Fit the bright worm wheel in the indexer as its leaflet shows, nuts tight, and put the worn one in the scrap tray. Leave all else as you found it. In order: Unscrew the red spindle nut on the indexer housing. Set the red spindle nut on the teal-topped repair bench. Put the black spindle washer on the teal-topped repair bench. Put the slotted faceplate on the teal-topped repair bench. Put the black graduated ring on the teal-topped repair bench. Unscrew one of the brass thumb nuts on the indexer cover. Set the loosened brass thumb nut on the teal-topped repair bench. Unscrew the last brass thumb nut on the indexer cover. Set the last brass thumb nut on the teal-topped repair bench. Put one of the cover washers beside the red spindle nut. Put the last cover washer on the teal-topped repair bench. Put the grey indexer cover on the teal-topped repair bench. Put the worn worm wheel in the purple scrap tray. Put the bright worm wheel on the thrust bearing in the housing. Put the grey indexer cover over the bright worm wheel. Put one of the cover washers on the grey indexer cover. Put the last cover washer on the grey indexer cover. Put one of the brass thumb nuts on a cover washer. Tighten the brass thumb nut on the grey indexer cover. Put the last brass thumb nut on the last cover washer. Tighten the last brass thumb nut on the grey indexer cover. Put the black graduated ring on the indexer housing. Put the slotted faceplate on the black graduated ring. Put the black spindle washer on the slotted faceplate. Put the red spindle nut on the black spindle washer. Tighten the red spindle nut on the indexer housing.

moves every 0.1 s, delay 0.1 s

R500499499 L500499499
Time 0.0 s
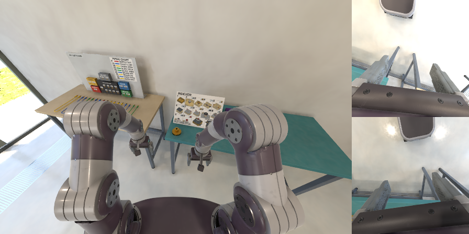C543 R532661326500600500400500501094e540544291 L451659342500600499400500500094e453547299 E500543

E500509
E499530
E498551
E498556
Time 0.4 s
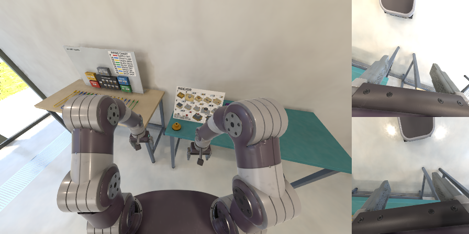C547 R532660326500600500400500501094e540542292 L451657343500600499400500500094e453546300 E500547

E498541
hold
hold
hold
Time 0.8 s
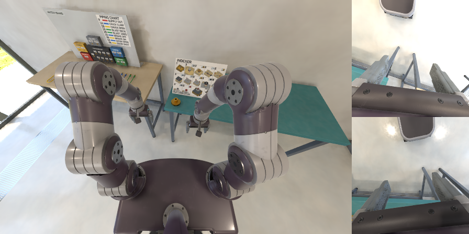C556 R531657329500600500400500500094e539539295 L450654345500600499400500499094e452543302 E500557

hold
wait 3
R500494499e500495500 L500494499e500495500
R500486498e500486500 L500486498e500486500
R501479498e500479500 L501478498e500479500
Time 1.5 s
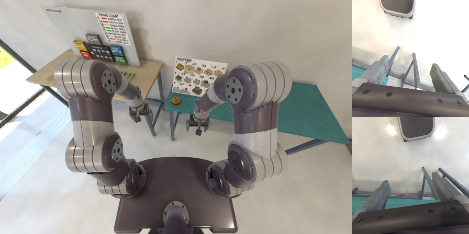C557 R531656329500600500400500500094e539539295 L450654345500600499400500499094e452542302 E500557

R501475499e500477499 L501475499e500477499
R500476499e500478499 L500476499e500478499
R500482499e499481502 L500482499e500481502
R500490499e499489503 L500490499e500489503
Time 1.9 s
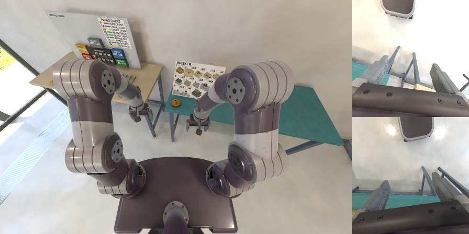C557 R531656329500600500400500500094e540539295 L450653345500600499400500499094e452542302 E500557

hold
hold
hold
hold
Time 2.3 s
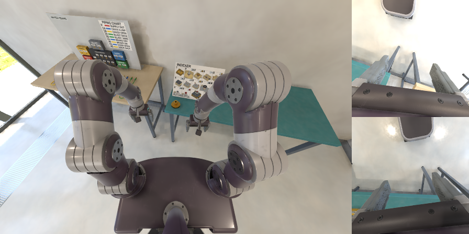C557 R531657329500600500400500500094e539539295 L450654345500600499400500499094e452542302 E500557

hold
B502496499
B506491497
B510485496
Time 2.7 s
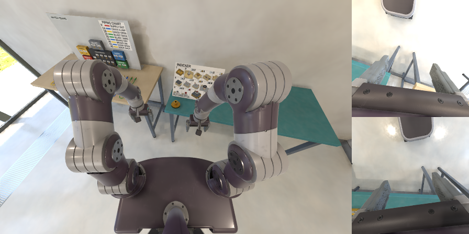C557 R531656330501600500400501500094e540539296 L450654345500600499400500499094e453542303 E500557

B514479495
B518473493
B521468491
B524463490
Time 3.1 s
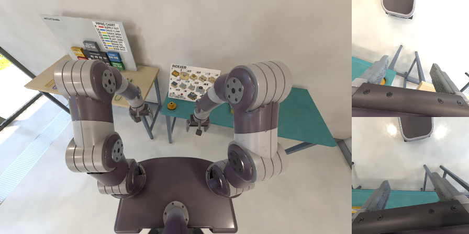C557 R531656330500600500400500500094e540539296 L450654345500600499400500499094e453542303 E500557

B526459489
B529455488
B532451487
B534447486
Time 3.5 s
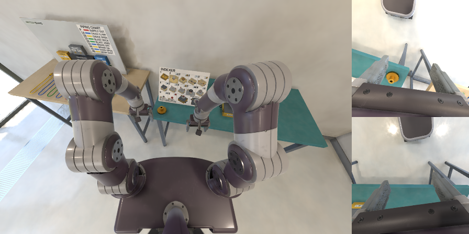C557 R531657330500600500400500500094e540539296 L450654345500600499400500499094e453542302 E500557

B535445485
B537442484
B538440484
B539439484
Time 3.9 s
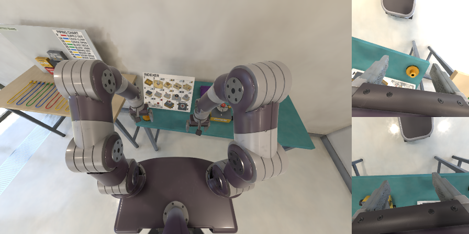C557 R531657329500600500400500500094e540539295 L450654345500600499400500499094e452542302 E500557

B539439483
B539438483
B539439484
B539440484
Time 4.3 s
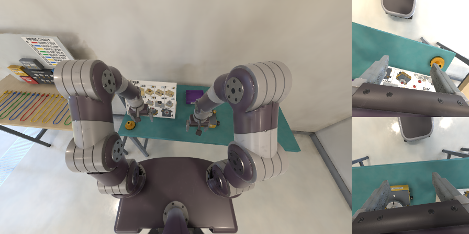C557 R531657329500600500400500500094e540539295 L450654345500600499400500499094e452542302 E500557

B537442484
B535444485
B534447486
B532451486
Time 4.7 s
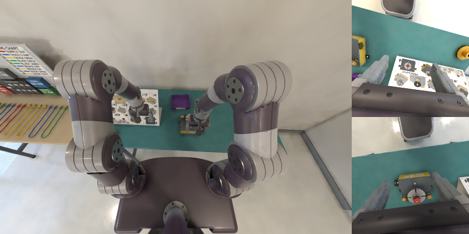C557 R531657329500600500400500500094e539539295 L450654345500600499400500499094e452542301 E500557

B530454487
B527457489
L499499499 B524462490
B521468491
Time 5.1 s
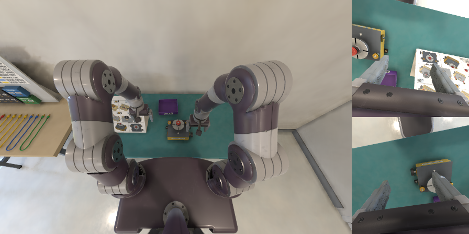C557 R531657329500600500400500500094e539539294 L450654345500600499400500499094e452542301 E500557

B518473493
B514478494
B510484496
B507490497
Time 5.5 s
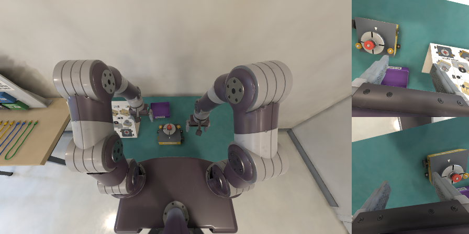C557 R531657329500600500400500500094e539539294 L450654344500600499400500499094e451542301 E500557

hold
hold
hold
hold
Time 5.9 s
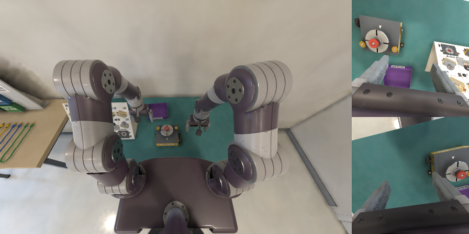C557 R531657329500600500400500500094e539539295 L450654345500600499400500499094e452542301 E500557

hold
hold
hold
hold
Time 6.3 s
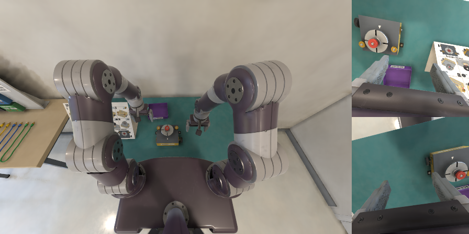C557 R531657329500600500400500500094e539539295 L450654345500600499400500499094e452542302 E500557

hold
R511497496 L504496499500524500500
R523494494 L511494499500549500460
R534491492 L521496499500558500460
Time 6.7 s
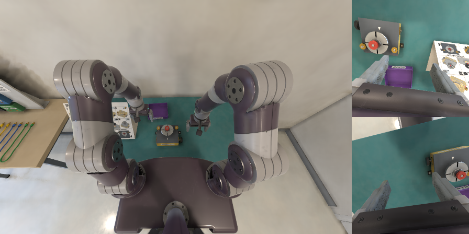C557 R533656329500600500400500500094e541539295 L451654345500600499401500513094e453542302 E500557

R542490490 L530502499500558500460
R547488489 L538510499501558500500
R550487488 L543516500501558500500
R552487488 L544523500500558500500
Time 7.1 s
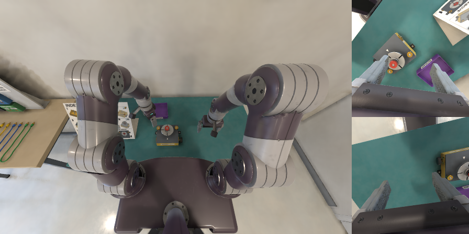C557 R549652325499600500400499500094e548536289 L462655345499600499446500584094e458543303 E500557

R551488487 L542527499500557499472
R551488488 L536530499500557499500
R551487488 L528531499501558499500
R550487487 L518529499501558499500
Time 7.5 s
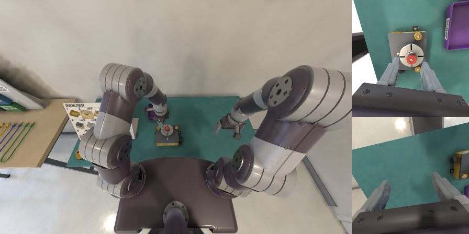C557 R570647321499600501400499500094e555534282 L479666346498600499530501595048e469551310 E500557

R547488487 L509524499500557499500
R541490489 L503516500500558499500
R533491491 L500509499501554499500
R524493493500500499500 L499504499501534499500
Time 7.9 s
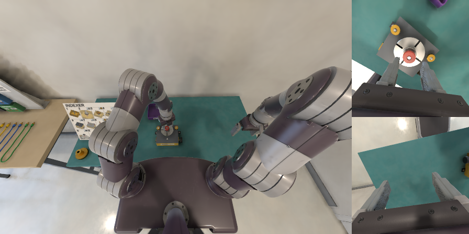C557 R588643317499600500400499500094e561534280 L485676346499600500587501548048e474558315 E500557

R517495494
R509497496
L499499499500500500500
hold
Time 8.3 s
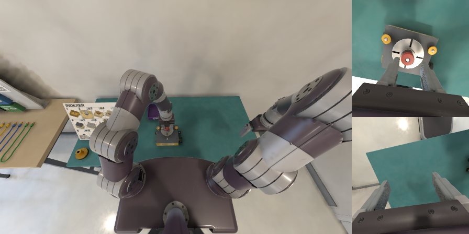C557 R598641314499600500400499500094e564534280 L485678346500600500600500509048e474559316 E500557

R499499499500500499500
hold
hold
hold
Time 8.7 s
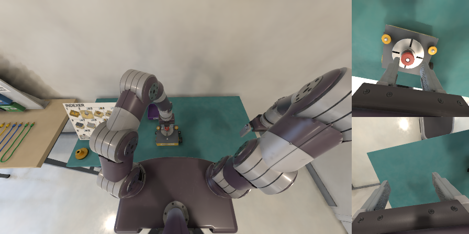C557 R598641314500600500400500500094e564534280 L485678346500600500600500509048e474559316 E500557

R498498498 L499499498
L498498498
hold
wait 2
L496502500
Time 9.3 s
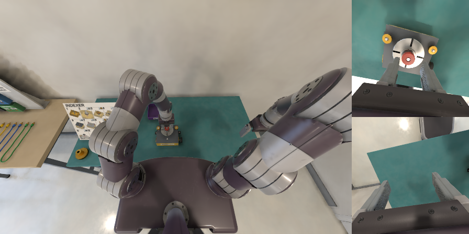C557 R598640314500600500400500500094e563534279 L485678346500600500600500509048e474558315 E500557

L493505501
L495508501500499500500
L498510500
L499511499501499500500
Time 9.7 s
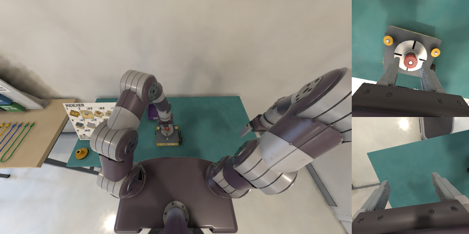C557 R598640314500600500400500500094e563534279 L483681346500600500600500510048e473560317 E500557

L499510498
L499507498
L499504499
L499502499500499500500
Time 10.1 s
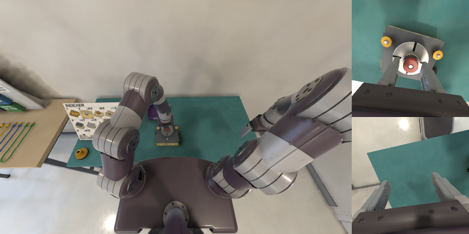C557 R598640314500600500400500500094e563534279 L483685346500600501599500511048e474563319 E500557

L499500499
hold
hold
L500499500500500500460
L500499501500496500460
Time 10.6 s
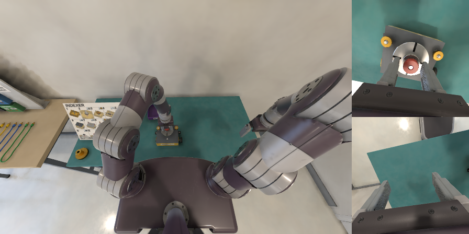C557 R598640314500600500400500500094e563534279 L483685346500600500599500511048e474564319 E500557

L499500501500476499461
L499499500501453499500
L499499499500442500500
L500499499500439500500
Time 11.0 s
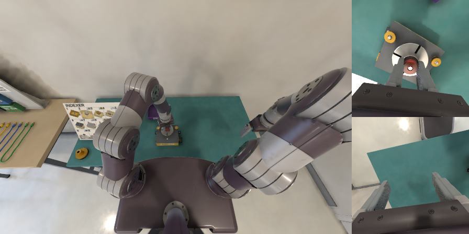C557 R598640314500600500400500500094e563534279 L483685347500600501589500545030e474564319 E500557

L500499499500440500500
L500499499500440499500
L500499499500440499500
R499499499 L500499499500440499500
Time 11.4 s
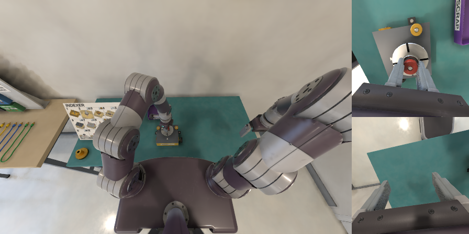C557 R598640314500600500400500500094e563534279 L483685347499600500520500598030e474564319 E500557

L500499499500440499500
L500499500500440499500
L500499500500441499500
L500499500500441499500
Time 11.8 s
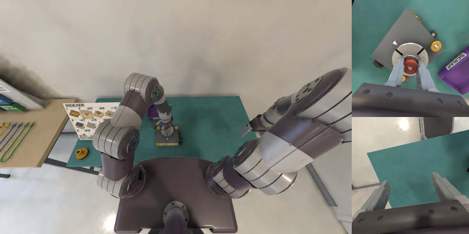C557 R598640314500600500400500500094e563534279 L483685346499600499436500577030e474564319 E500557

L500499500500441499500
L500499500501441499500
L500499500501440499500
L500499500500440499500
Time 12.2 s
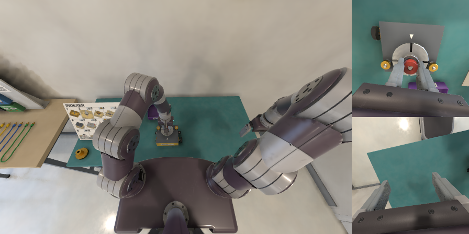C557 R598640314500600500400500500094e563534279 L483685346500600499400500499030e474564319 E500557

L499499500500440499500
L499499500501440499500
L499499500501441499500
L499499500500441499500
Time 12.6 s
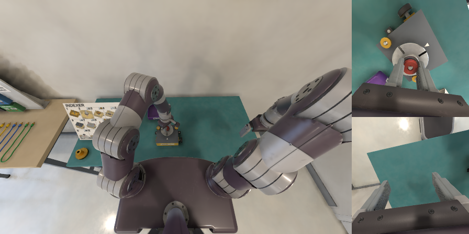C557 R598640314500600500400500500094e563534279 L483685346500600499439499421030e474564319 E500557

L499499500501440499500
L499499500501440500500
L499499500500441500500
L499499500501445500500
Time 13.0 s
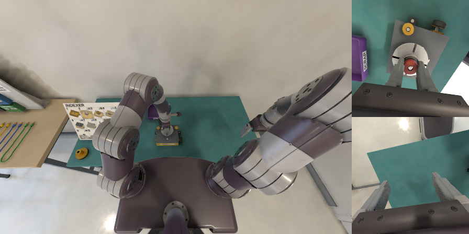C557 R598640314500600500400500500094e563534279 L483685347500600500524499403030e474564319 E500557

L499500499501465500500
hold
L499500499500498500500
hold
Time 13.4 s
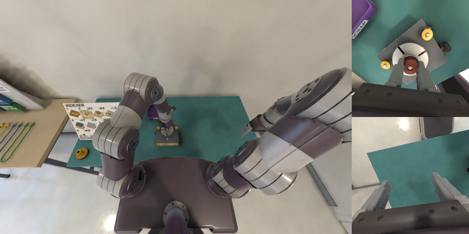C557 R598640314500600500400500500094e563534279 L483685347500600500570500428030e474564319 E500557

hold
L499500499501500500514
L499500499501500500509
hold
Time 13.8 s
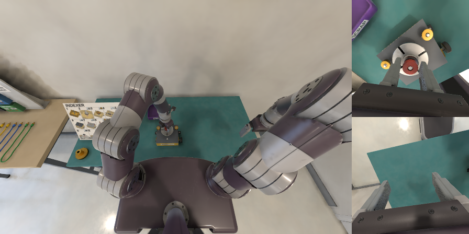C557 R598640314500600500400500500094e563534279 L483685347500600501570500429042e474564319 E500557

L499499499
L499499499500504500500
L499499499500525500500
L499499499500548500500
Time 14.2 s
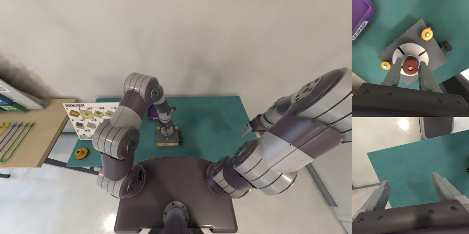C557 R598640314500600500400500500094e563534279 L483685347500600501569500427039e474564319 E500557

L499499499500558500500
L499499498500559500500
L499499498500559500500
L499499499500560500500
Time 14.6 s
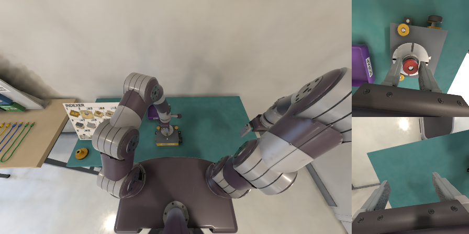C557 R598640314500600500400500500094e563534279 L483685346501600500486500401039e474564319 E500557

L499500499500560500500
L499500498500559500500
L499499498500560500500
L499499499501560500500
